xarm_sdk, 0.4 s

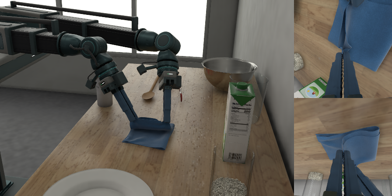R 708 -311 54, 55 -23 -80, 37 93 -1, 3. L 811 -304 54, 10 -59 -80, -29 76 -59, 2. Camera 916 -1172 488, -17 91 -39, 98 19 1
right.set_servo_cartesian([708.0, -310.8, 54.3, -179.2, 36.5, 158.8])
right.set_gripper_position(28)
left.set_servo_cartesian([811.4, -304.3, 53.9, -143.8, -5.5, -163.2])
left.set_gripper_position(22)

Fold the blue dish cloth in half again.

right.set_servo_cartesian([709.4, -326.6, 42.6, -177.6, 31.6, 154.6])
right.set_gripper_position(1)
left.set_servo_cartesian([813.2, -324.3, 42.4, -149.3, -8.9, -159.3])
left.set_gripper_position(3)
